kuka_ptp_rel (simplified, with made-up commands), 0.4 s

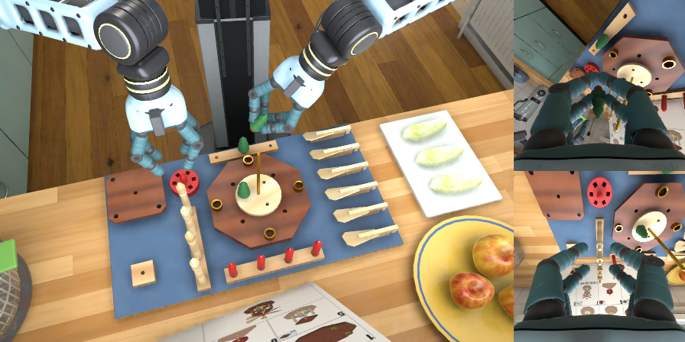R joints 94 37 -86 98 -97 87 141, 531 -117 196, 23 4 -97, -17 98 0, 29, tips 19 -23 131, 19 23 131, -19 23 131, -19 -23 131. L joints 96 50 -98 115 -75 53 113, 441 43 169, 7 -56 -82, 61 67 -41, 0, tips 19 4 130, 19 -7 131, -19 -13 130, -19 13 130. Torso joints 782. Base. Camera 886 -4 738, -51 4 -86, 8 100 0

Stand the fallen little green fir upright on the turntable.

R: PTP_REL {A1 -0.46, A2 -0.03, A3 0.40, A4 0.01, A5 -0.35, A6 0.18, A7 -0.02}
R: GRIP(29.4)
L: PTP_REL {A1 2.53, A2 -5.52, A3 -2.98, A4 -2.62, A5 -6.42, A6 4.45, A7 4.33}
L: GRIP(0.1)
SET_torso({t1 0.9})
